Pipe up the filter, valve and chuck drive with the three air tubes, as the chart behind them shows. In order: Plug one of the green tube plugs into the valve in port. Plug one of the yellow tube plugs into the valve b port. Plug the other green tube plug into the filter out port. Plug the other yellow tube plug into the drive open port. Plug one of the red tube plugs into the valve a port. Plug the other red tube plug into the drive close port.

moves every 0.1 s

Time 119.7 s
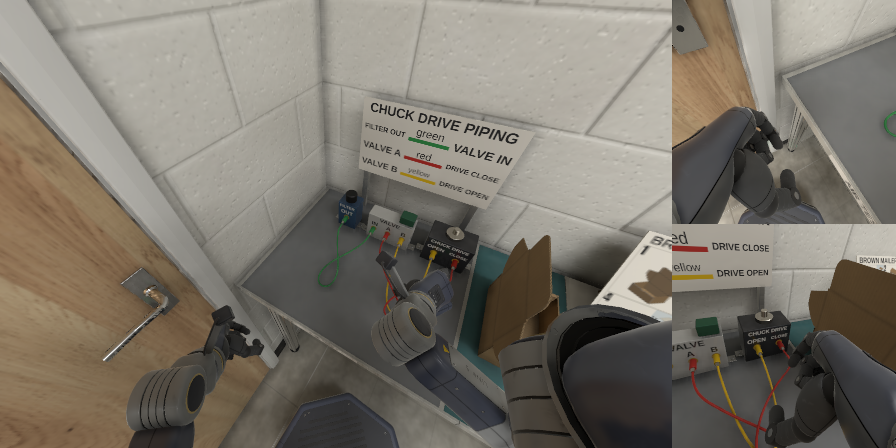C548 R546627319496583556593484532033t515514610i515580611m507543574r490540566l478539559e577628243 L453645293554581524573470439015t517474606i517432607m506457574r490460566l478461559e452622190

hold
hold
hold
hold
hold
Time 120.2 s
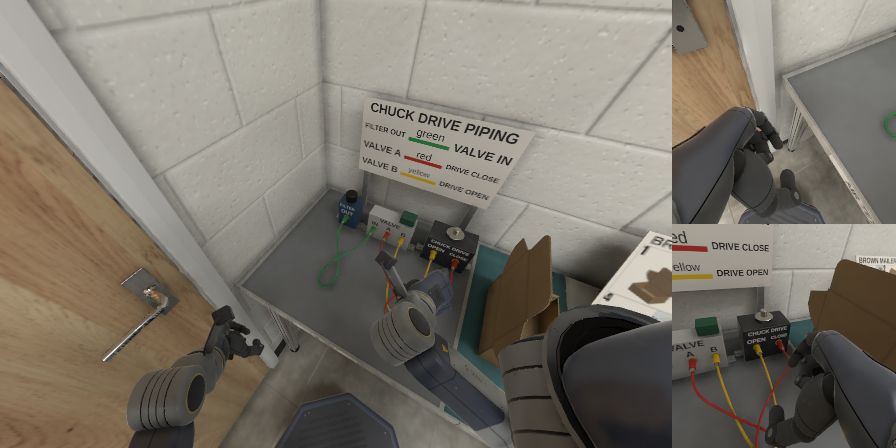C548 R546627319496583555594484531033t515514610i515580611m507543574r490540566l478539559e577628243 L453645293554581524573470439015t517474606i517432607m506457574r490460566l478461559e452622190

hold
hold
hold
hold
hold
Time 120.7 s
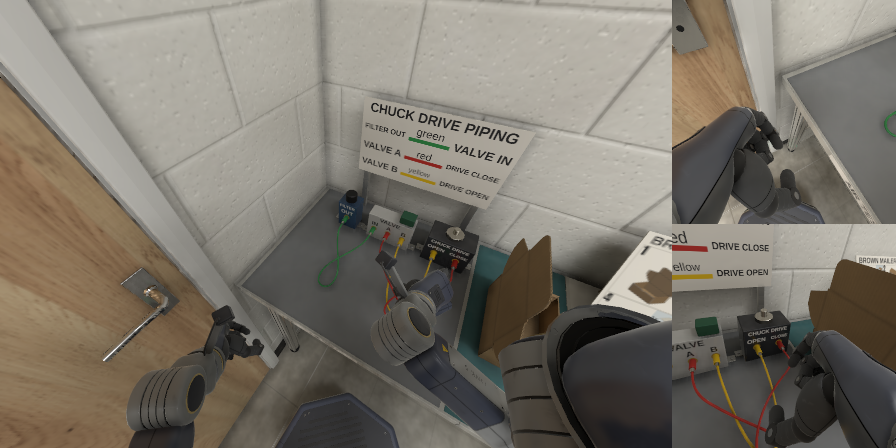C548 R546627319496583555594484531033t515514610i515580611m507543574r490540566l478539559e577628243 L453645293554581524573470439015t517474606i517432607m506457574r490460566l478461559e452622190

done
